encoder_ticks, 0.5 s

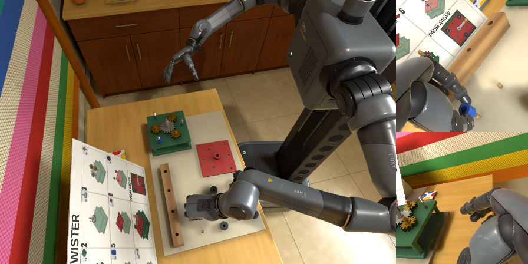R joints 20 71 -41 104 -65 23 -169, 526 -115 116, -9 80 -60, 100 9 -3, 96, tips 17 -13 122, 29 106 123, 6 107 125, -18 107 121. L joints -20 74 0 122 56 -46 21, 482 405 54, 0 0 -100, -99 17 0, 2, tips 16 -33 123, 25 -60 124, 6 -44 64, -13 -42 57. Torso joints 629. Base. Camera 508 615 827, -4 -55 -84, -100 4 2
2280,2852,1576,3232,1314,2313,131,96,17,-13,122,29,106,123,6,107,125,-18,107,121,1824,2894,2052,3434,2680,1520,2283,2,16,-33,123,25,-60,124,6,-44,64,-13,-42,57,629,0,0,2048

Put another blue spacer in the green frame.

2280,2851,1576,3231,1313,2313,130,96,17,-13,122,29,106,124,6,107,125,-18,107,121,1872,2947,2089,3489,2726,1445,2348,0,19,-43,120,24,-49,121,6,-44,64,-13,-42,57,630,0,0,2048
